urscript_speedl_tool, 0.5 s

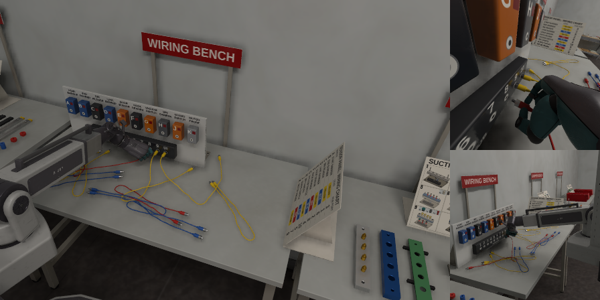R -322 995 1310, 14 89 43, 96 0 -29, 0, tips 19 36 104, 19 59 104, 7 32 70, -8 28 64, -17 31 57. Base. Camera 1047, 4 58 81, 100 -6 0

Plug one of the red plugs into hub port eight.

speedl(in_tool([0.027, 0.000, 0.011, 0.00, 0.00, 0.00]), a=5)
rq_move(255)
set_thumb([0.000, 0.000, 0.000])
set_index([0.000, 0.000, 0.000])
set_middle([0.000, 0.000, 0.000])
set_ring([0.000, 0.000, 0.000])
set_little([0.000, 0.000, 0.000])
set_base([0.000, 0.000, 0.000])
